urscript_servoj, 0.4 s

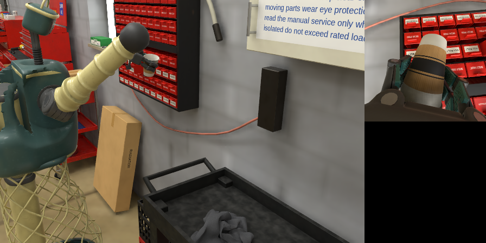R joints 146 43 64 137 63 71 -60, 633 -89 606, 88 4 -47, 14 93 34, 73. Torso joints 780. Camera -282 -1775 981, 52 78 -36, 83 -56 0
servoj([2.5416, 0.7519, 1.1126, 2.3860, 1.1062, 1.2343, -1.0454])
rq_move(88)
set_torso([0.780])

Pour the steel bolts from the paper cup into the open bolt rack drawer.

servoj([2.4879, 0.6200, 1.2290, 2.3431, 1.0411, 1.0991, -0.7801])
rq_move(91)
